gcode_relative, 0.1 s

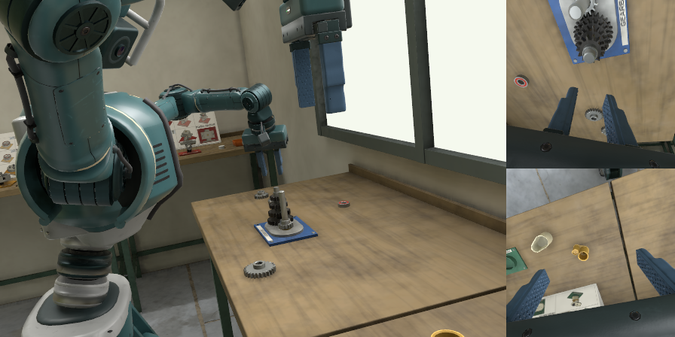R 354 -325 376, 0 0 -100, 0 100 0, 110. L 395 346 156, 12 27 -96, -92 39 0, 33. Base. Camera 195 -880 420, 12 97 -20, 98 -15 -14

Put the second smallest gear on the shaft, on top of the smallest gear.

T2 G91 G1 X0.2 Y23.0 Z-3.6 A-0.7 B0.3 C-0.2 S36.9
